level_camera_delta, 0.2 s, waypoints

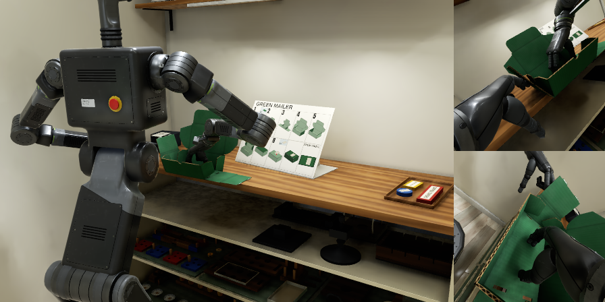R -134 530 1758, 5 99 10, -79 -2 62, 64, tips 13 7 124, 23 86 125, 7 85 126, -10 41 65, -22 39 58. L -334 507 1818, 53 83 18, -71 54 -44, 96, tips 15 11 123, 24 -103 125, 6 -105 125, -10 -40 66, -22 -39 59. Base. Camera 1367, -1 25 97, 100 3 0

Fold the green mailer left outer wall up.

R503515497498500498497t502502500i501498500m500499500r500500500l500500500 L508484513500513503480t500487501i500512500m500513501r500500500l501500500 B500500500
